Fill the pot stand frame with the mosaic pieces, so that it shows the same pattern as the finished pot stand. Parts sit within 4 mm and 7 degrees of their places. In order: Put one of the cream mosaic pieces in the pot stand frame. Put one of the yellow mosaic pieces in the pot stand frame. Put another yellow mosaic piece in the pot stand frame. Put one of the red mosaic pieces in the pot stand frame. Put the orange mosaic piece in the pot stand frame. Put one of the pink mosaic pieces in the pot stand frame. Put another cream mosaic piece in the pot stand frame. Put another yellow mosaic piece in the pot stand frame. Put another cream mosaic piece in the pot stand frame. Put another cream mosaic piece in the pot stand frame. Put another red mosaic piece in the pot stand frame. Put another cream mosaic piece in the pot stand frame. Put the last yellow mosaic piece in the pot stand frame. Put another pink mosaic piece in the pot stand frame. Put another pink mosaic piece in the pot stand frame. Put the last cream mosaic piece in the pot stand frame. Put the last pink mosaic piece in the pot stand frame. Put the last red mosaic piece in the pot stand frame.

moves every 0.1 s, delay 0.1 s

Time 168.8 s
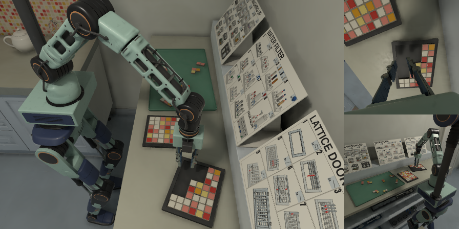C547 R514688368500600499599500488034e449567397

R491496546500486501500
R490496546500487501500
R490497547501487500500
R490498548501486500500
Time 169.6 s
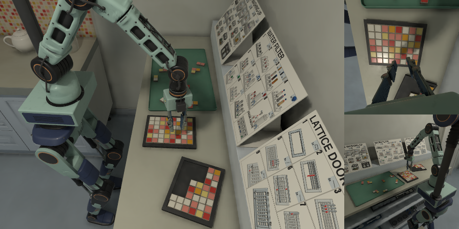C547 R505685413500600499595501532036e442554415

R490501548500486500497
R490503548500486500500
R489504549501486501500
R488504548501487501500
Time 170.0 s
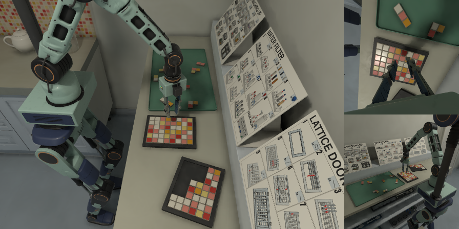C547 R501687434500600499586501552033e441553423

R488505547501487500500
R489507545500487500500
R492508540500488500500
R493509537501489500500
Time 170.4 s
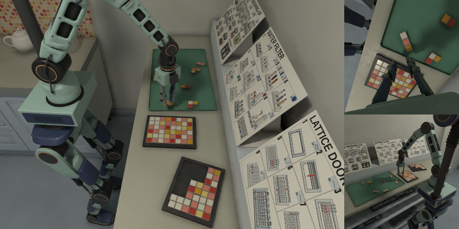C547 R496689451500600499576501565033e442553429

R494510531501491500500
R496510524500493500500
R498509515500496500500
R499507507501498500500
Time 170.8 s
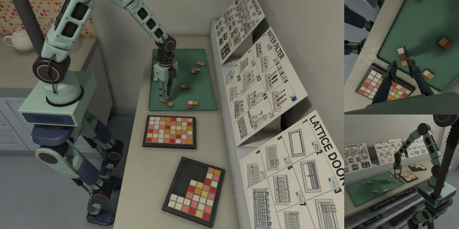C547 R494693464500600499567501574033e445555436

R500503502501499500500
R500501500
hold
hold
R500503499
